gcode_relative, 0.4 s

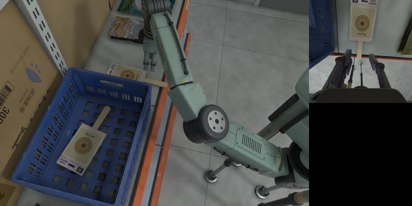R 413 -569 1088, 2 -3 -100, -65 -76 1, 48. Camera 722 -97 1766, -29 -40 -87, -85 53 4

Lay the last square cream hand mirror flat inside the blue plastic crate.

G91 G1 X-1.7 Y0.2 Z-60.9 A1.3 B0.3 C-4.4 S48.3
